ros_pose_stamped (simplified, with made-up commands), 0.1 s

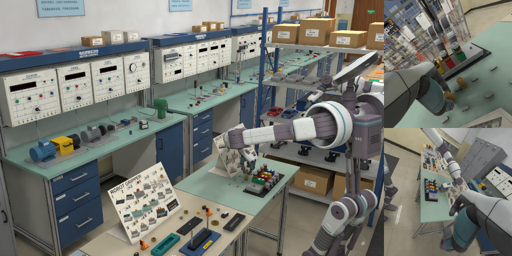R 598 -401 384, 0 0 -100, 17 99 0, 22, tips 24 29 133, 25 88 135, 9 54 92. L 632 157 34, 0 1 -100, 91 41 0, 8, tips 21 -36 153, 24 -73 155, 9 -54 83. Base. Camera -1105 1653 1169, 81 -49 -34, -52 -86 0
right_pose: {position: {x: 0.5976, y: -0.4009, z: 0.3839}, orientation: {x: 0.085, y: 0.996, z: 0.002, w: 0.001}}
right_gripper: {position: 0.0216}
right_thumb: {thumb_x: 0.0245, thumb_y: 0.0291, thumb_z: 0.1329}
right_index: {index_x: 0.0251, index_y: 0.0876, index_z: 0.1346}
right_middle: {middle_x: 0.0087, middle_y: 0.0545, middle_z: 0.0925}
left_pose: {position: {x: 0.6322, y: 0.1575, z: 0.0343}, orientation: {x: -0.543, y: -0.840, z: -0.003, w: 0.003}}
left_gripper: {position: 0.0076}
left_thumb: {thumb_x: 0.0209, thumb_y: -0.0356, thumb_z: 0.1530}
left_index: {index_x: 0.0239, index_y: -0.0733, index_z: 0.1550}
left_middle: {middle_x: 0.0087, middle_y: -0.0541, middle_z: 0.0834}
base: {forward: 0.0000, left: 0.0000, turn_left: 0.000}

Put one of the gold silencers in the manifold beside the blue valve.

right_pose: {position: {x: 0.5973, y: -0.4009, z: 0.3842}, orientation: {x: 0.085, y: 0.996, z: 0.002, w: 0.001}}
right_gripper: {position: 0.0219}
right_thumb: {thumb_x: 0.0245, thumb_y: 0.0290, thumb_z: 0.1328}
right_index: {index_x: 0.0250, index_y: 0.0876, index_z: 0.1345}
right_middle: {middle_x: 0.0087, middle_y: 0.0538, middle_z: 0.0922}
left_pose: {position: {x: 0.6315, y: 0.1529, z: 0.0756}, orientation: {x: -0.541, y: -0.841, z: 0.000, w: 0.002}}
left_gripper: {position: 0.0000}
left_thumb: {thumb_x: 0.0223, thumb_y: -0.0488, thumb_z: 0.1495}
left_index: {index_x: 0.0259, index_y: -0.0604, index_z: 0.1503}
left_middle: {middle_x: 0.0087, middle_y: -0.0539, middle_z: 0.0807}
base: {forward: 0.0001, left: 0.0000, turn_left: 0.000}
